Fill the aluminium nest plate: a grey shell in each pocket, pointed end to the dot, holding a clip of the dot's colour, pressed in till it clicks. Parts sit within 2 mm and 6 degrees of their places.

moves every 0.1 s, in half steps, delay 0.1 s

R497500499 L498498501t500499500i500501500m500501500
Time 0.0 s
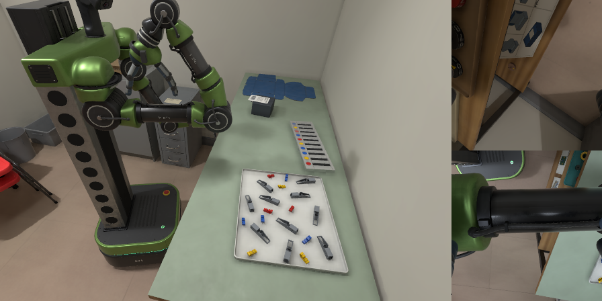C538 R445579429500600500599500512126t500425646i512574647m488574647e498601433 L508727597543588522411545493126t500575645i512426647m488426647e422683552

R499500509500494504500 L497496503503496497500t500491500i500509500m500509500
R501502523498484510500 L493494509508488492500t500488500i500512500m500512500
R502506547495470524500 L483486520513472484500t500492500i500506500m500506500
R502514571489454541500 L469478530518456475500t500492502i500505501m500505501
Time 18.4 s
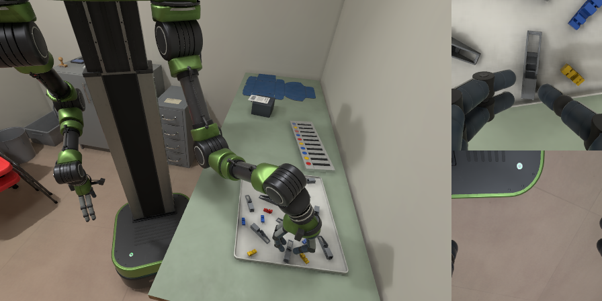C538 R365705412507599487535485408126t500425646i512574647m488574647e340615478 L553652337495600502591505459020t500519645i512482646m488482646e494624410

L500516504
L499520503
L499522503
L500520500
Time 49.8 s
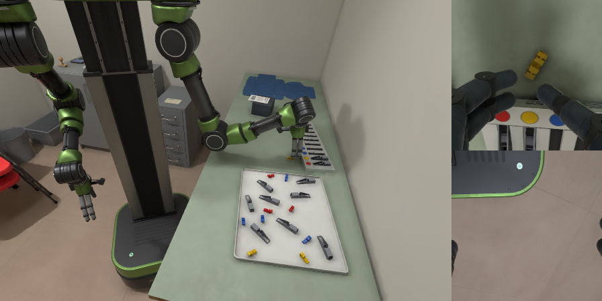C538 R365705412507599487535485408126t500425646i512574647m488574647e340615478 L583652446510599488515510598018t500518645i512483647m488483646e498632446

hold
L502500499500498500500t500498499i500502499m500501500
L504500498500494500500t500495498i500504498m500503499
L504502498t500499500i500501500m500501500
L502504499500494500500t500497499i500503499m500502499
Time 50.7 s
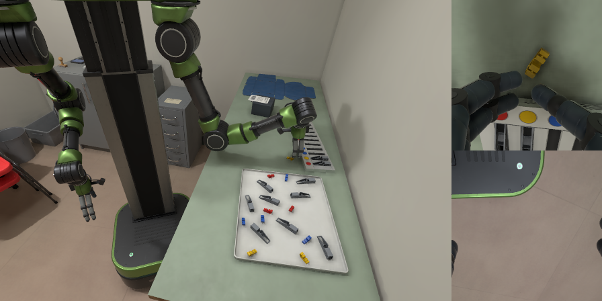C538 R365705412507599487535485408126t500425646i512574647m488574647e340615478 L584653446511599488511510599008t500512644i512488645m488486645e499632446

Lm500499501
hold
L498500501501498497500i500499500
L498504501
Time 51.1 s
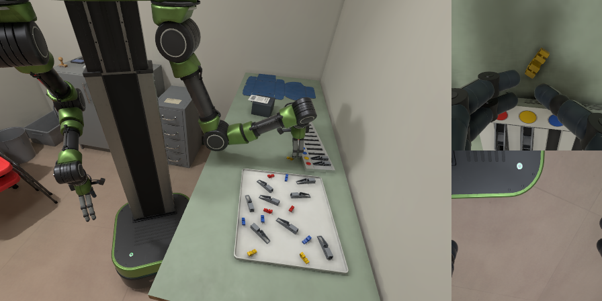C538 R365705412507599487535485408126t500425646i512574647m488574647e340615478 L584653446511599488511510599014t500516645i512485647m488485646e499632446

L496510500
L496514500
L496518500
L498522501
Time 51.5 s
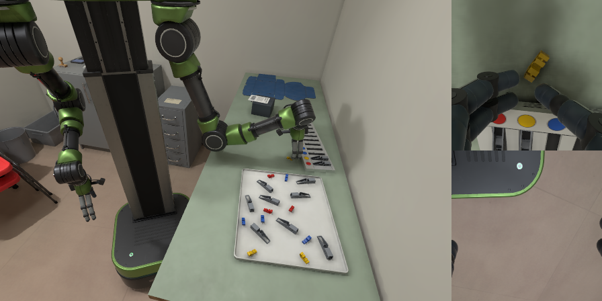C538 R365705412507599487535485408126t500425646i512574647m488574647e340615478 L584655446512599489511510599014t500516646i512485647m488485646e497633446

L498522501
L498520501
hold
L498506501
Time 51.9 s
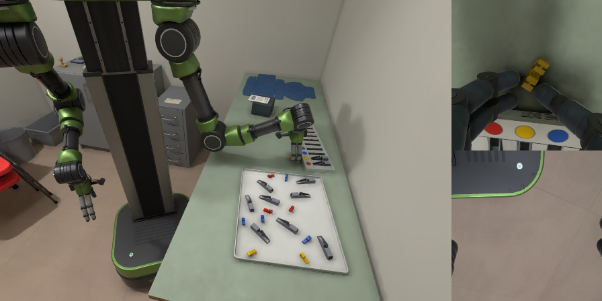C538 R365705412507599487535485408126t500425646i512574647m488574647e340615478 L584659446512599489511510599014t500516645i512485647m488485646e496633446

hold
hold
Lt500496500i500505500m500504500
hold
Lt500496500i500505500m500504500
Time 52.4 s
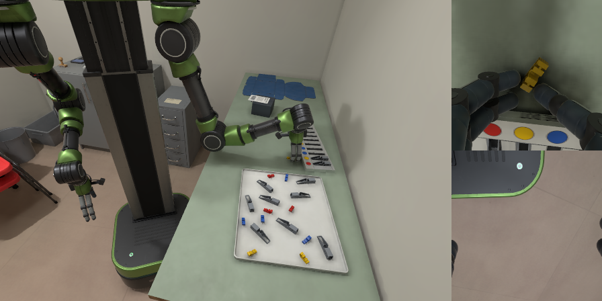C538 R365705412507599487535485408126t500425646i512574647m488574647e340615478 L584659447512599489511510599010t500514645i512487647m488487646e496633446

Lt500496500i500506499m500504500
Lt500498500i500503499m500504500
Lt500501500i500500499m500504500
L499492498m500505500
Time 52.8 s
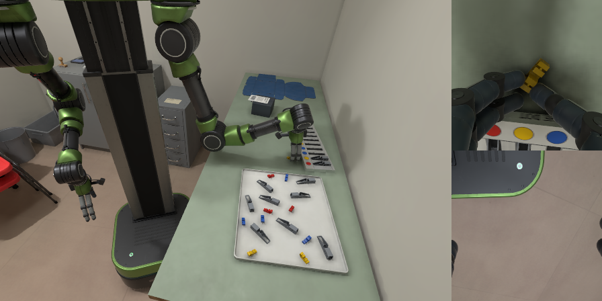C538 R365705412507599487535485408126t500425646i512574647m488574647e340615478 L584659447512599489511510599004t500511645i512490647m488491646e496633446

L499472498t500499500i500502500m500500499
L510446498495492489500t500496499i500505499m500501499
L530422498488478471500t500493497i500506498m500502498
L554420499477458456500i500506498
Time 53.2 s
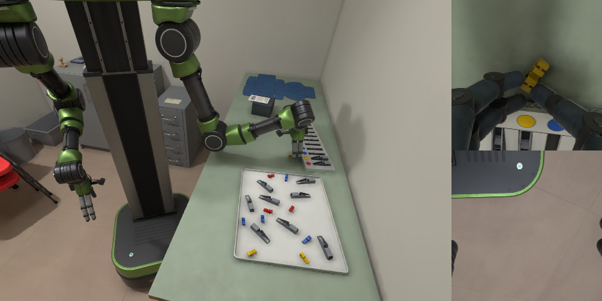C538 R365705412507599487535485408126t500425646i512574647m488574647e340615478 L585654446515598488509511599002t500511645i512490647m488493646e497633446

L575432498467438449500t500495498
L588460497463430448500i500507497
L590492497467436449500
L575518497478452457500
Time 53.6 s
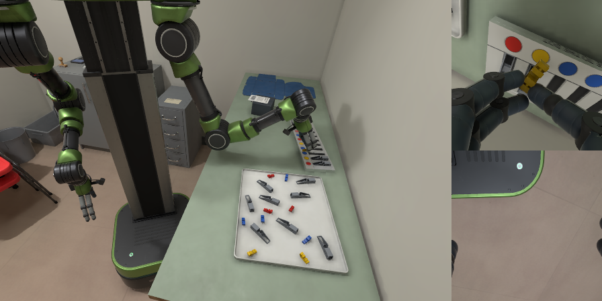C538 R365705412507599487535485408126t500425646i512574647m488574647e340615478 L598643446547586483481529594000t500510644i512490647m488495644e500632447

L551532498488470471500
L527530497494486485500
hold
L502508499
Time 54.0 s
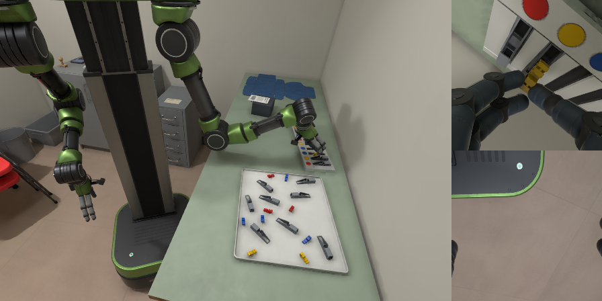C538 R365705412507599487535485408126t500425646i512574647m488574647e340615478 L607648446563576486471540587000t500510644i512490647m488495644e499632447

L498502501
hold
hold
L496502506480508500500
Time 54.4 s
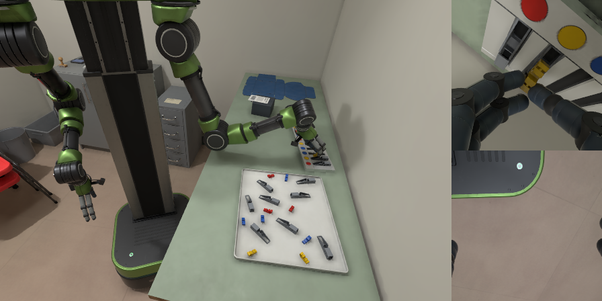C538 R365705412507599487535485408126t500425646i512574647m488574647e340615478 L608649446564576486471540587000t500510644i512490647m488495644e498632447

L496506510463514500500
L494510511465514500500
L496512506478508499500
L496512502489504500500
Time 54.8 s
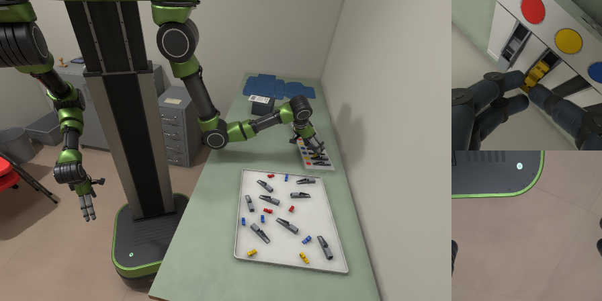C538 R365705412507599487535485408126t500425646i512574647m488574647e340615478 L607650447562572470476554581000t500510644i512490647m488496644e497633450

L498512501496502500500
L498508501
L499506503
L498502505502500499500t500497499i500508497
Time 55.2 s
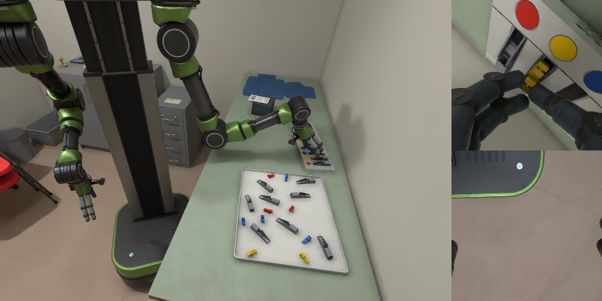C538 R365705412507599487535485408126t500425646i512574647m488574647e340615478 L607652447562571467477557579000t500510644i512490647m488496644e496633450

L498500505506496499500
L498500501518490501500
L499500494526484504500
L502500490528486514500t500499500i500506497m500499501
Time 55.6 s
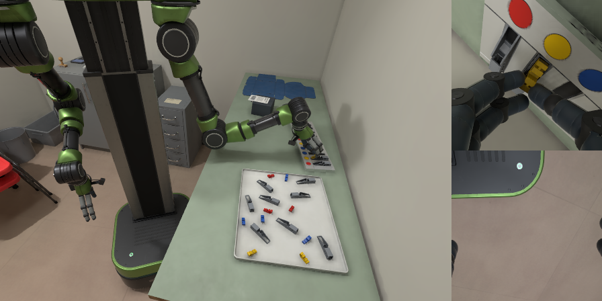C538 R365705412507599487535485408126t500425646i512574647m488574647e340615478 L607653447562573473474552582000t500510645i512490647m488496644e496633450

L507500491523490529500i500505498m500498501
L508500494517494541500t500499500
L509500496510496544500
L506500498503498533500
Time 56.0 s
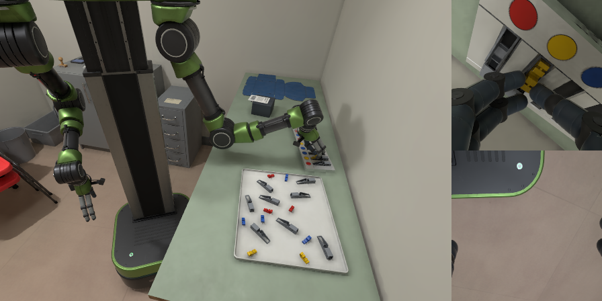C538 R365705412507599487535485408126t500425646i512574647m488574647e340615478 L608653447551585487462536585002t500511645i512490646m488494645e504630447

hold
Lt500497499
Lt500496499m500501500
Lt500495498i500505498
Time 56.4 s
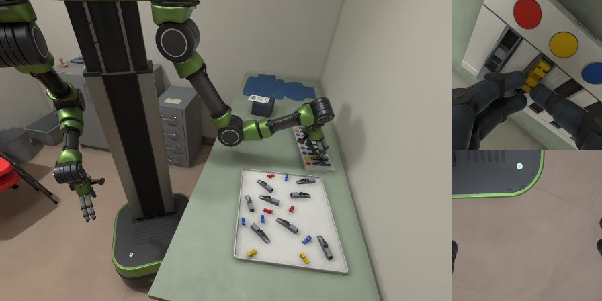C538 R365705412507599487535485408126t500425646i512574647m488574647e340615478 L608653446541591488458531585002t500511645i512491646m488494645e512626446

Lm500502499
Lt500495498i500506498
hold
hold
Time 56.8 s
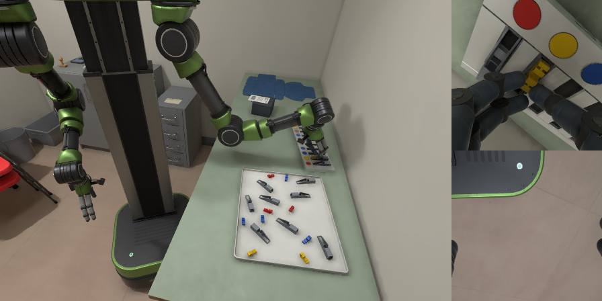C538 R365705412507599487535485408126t500425646i512574647m488574647e340615478 L608653446540591487458531585000t500510645i512490646m488495645e512626446

hold
hold
L498496501
L497480499
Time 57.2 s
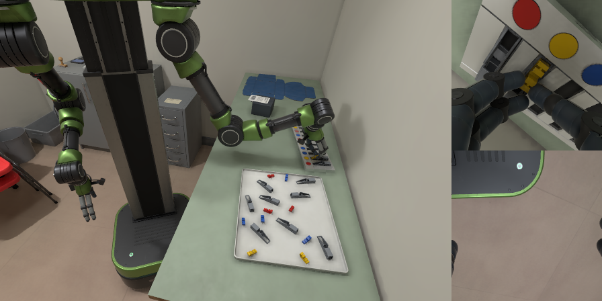C538 R365705412507599487535485408126t500425646i512574647m488574647e340615478 L609654446540591488458531585000t500510645i512490646m488496645e512626446

L496466500500502496500
L493462499501504476500
L488472498502506458500
L486486497500506454500
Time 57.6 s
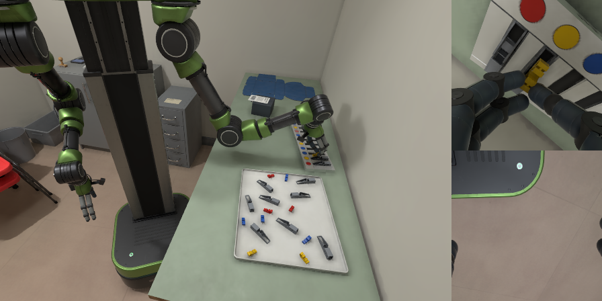C538 R365705412507599487535485408126t500425646i512574647m488574647e340615478 L608649446547588487461533586000t500510645i512490646m488496644e511626446

L488498498499506461500
hold
L497504499
L500500500500500496500
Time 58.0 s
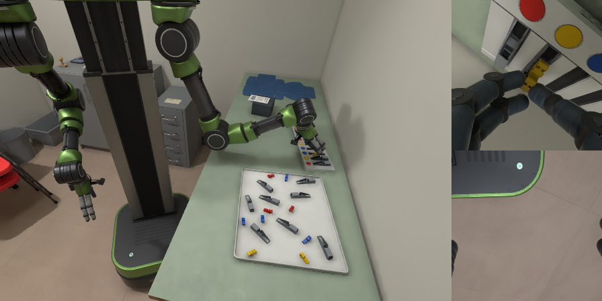C538 R365705412507599487535485408126t500425646i512574647m488574647e340615478 L607648446563577485471540587000t500510645i512490646m488496644e499632447

hold
hold
L497498499
L496504502493502499500
L498514505481506497500
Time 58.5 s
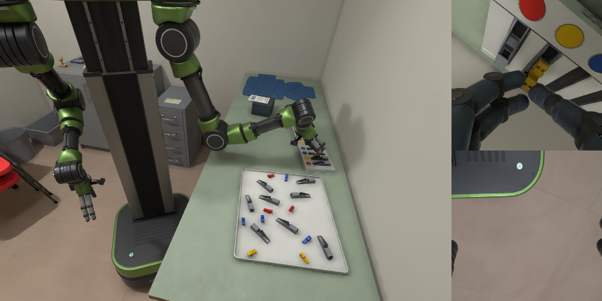C538 R365705412507599487535485408126t500425646i512574647m488574647e340615478 L607648446563576486472540587000t500510645i512490646m488496644e498632447

L497518508475506498500
L498518505480506500500
L497512503489504500500
L499508503496502500500
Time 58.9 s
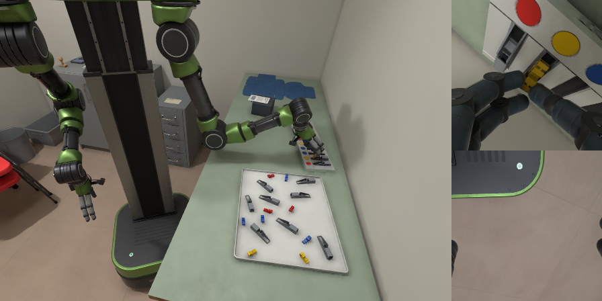C538 R365705412507599487535485408126t500425646i512574647m488574647e340615478 L607651446564573476475550583000t500510645i512490646m488496644e496633449

L498504505500500500500
L498500505504498498500
L499500503513492499500
L498500496523486499500
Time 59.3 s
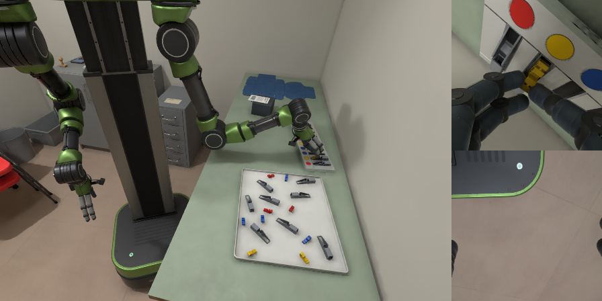C538 R365705412507599487535485408126t500425646i512574647m488574647e340615478 L607652447563573474475551582000t500510645i512490646m488496644e496633449

L501500491527484508500t500497499
L504500490527488523500t500499500i500506498m500498501
L508500492520492537500i500505498
L508502494512496545500
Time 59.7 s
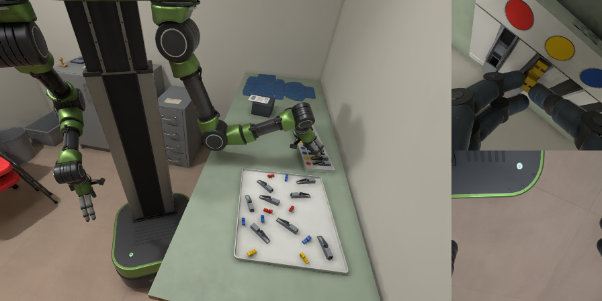C538 R365705412507599487535485408126t500425646i512574647m488574647e340615478 L607653447562578489467538586001t500510645i512490647m488495645e498632447

L507500497506498539500
L504502498502500525500
Lt500496498m500501500
Li500505499
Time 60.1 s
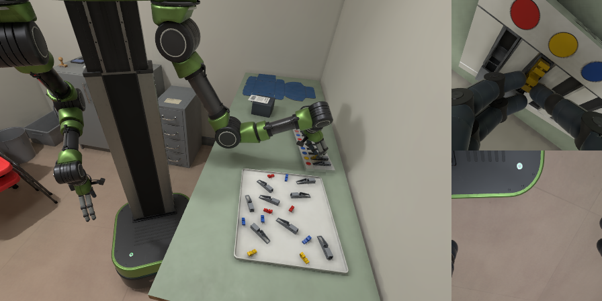C538 R365705412507599487535485408126t500425646i512574647m488574647e340615478 L608653446543590495458525587002t500511646i512491646m488494645e511627444

Lt500495498m500502500
Lt500495498i500506498m500502499
hold
L498500501
